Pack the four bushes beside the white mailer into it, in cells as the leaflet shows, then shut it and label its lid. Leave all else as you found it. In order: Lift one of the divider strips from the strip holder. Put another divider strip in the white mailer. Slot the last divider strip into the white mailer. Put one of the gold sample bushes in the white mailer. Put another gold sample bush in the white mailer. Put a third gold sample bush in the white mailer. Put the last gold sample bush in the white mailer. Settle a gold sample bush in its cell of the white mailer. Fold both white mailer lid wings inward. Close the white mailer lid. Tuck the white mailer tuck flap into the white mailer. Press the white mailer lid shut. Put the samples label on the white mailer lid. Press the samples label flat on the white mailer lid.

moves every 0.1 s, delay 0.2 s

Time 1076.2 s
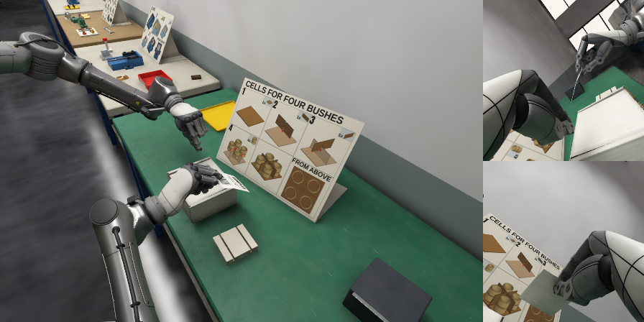C539 R483615376574544551536410524000t518546634i518558635m507549568r489547560e472621260 L465623418539581457444558559000t518456634i518446635m507452567r489453560e357564443

R469504532t500509497e478509541 Lt504470485
R474504527500501500500t500510497e480507534 Lt504470485
R482502518t500510497e486504524 Lt504470485
R491500507t500510497 Lt504470485
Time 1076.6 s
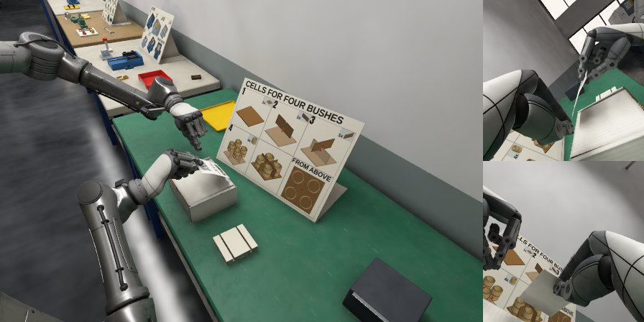C539 R469617391576542549535409522000t518546634i518557635m507549568r489547560e461628277 L465623418539581457444558559000t518456634i518446635m507452567r489453560e357564443

Rt500509496 Lt504470485
Rt500509496 Lt504470485
Rt500509496 Lt504470485
Rt500509497 Lt504470485
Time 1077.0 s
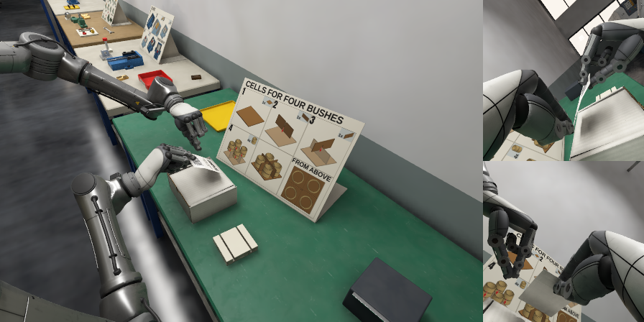C539 R464618396577542549536409522000t518546634i518558635m507549568r489547560e457629283 L465623419539581457444558559000t518456634i518446635m507452567r489453560e357564443

Rt500510497 Lt504470485
R501500498t500510497 Lt504470485
Rt500510497 Lt504470485
Rt500509497 Lt504470485
Rt500509496 Lt504470485
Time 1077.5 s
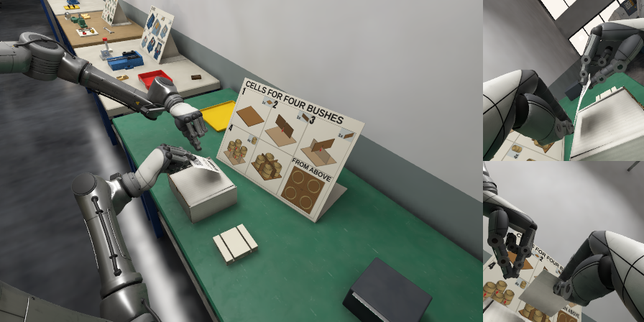C539 R465618396576542549536409523000t518546634i518557635m507549568r489547560e457629283 L465623419539581457444558559000t518456634i518446635m507452567r489453560e357564443

Rt500509496 Lt504470485
R500500499t500509496 L500500498t504470485
R500505499t500510497 L505501491t504470485
R499512498501500499500t500510497 L511503483t504470485
R499515498t500510497 L514505479t504470485
